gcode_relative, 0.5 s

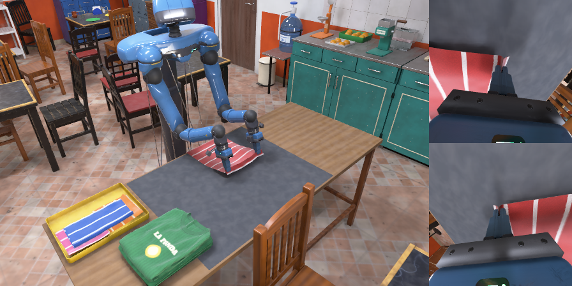R 635 -145 864, 31 0 -95, -95 0 -31, 3. L 635 97 863, 31 0 -95, 95 0 31, 2. Base. Camera 1668 -1090 1981, -64 53 -56, 66 75 -3

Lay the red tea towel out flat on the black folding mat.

T1 G91 G1 X0.0 Y0.0 Z0.0 A0.0 B0.0 C0.0 S0.0
T2 G91 G1 X0.0 Y0.0 Z0.0 A0.0 B0.0 C0.0 S0.3
M100 (base) 54.2 0.1 0.0
